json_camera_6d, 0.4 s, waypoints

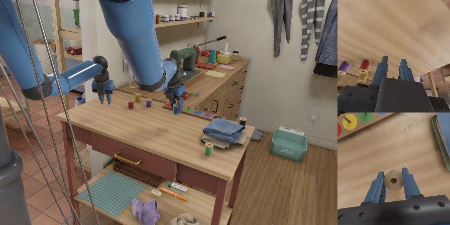R 41 -30 1233, 17 74 65, 77 32 -56, 35. L -314 -59 1281, -4 68 73, -100 -8 2, 26. Base. Camera 1419, 7 -91 -42
{"right": {"position": [0.041, -0.030, 1.233], "rotation": [0.619, -0.596, 0.512, 0.767, 0.317, -0.557], "gripper": 0.035}, "left": {"position": [-0.314, -0.059, 1.281], "rotation": [-0.078, 0.725, -0.684, -0.996, -0.084, 0.024], "gripper": 0.026}, "base": [0.000, 0.000, 0.000]}

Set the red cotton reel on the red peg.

{"right": {"position": [0.041, -0.030, 1.234], "rotation": [0.621, -0.594, 0.512, 0.765, 0.316, -0.562], "gripper": 0.029}, "left": {"position": [-0.314, -0.059, 1.282], "rotation": [-0.078, 0.724, -0.685, -0.996, -0.085, 0.024], "gripper": 0.026}, "base": [0.053, -0.013, -0.001]}
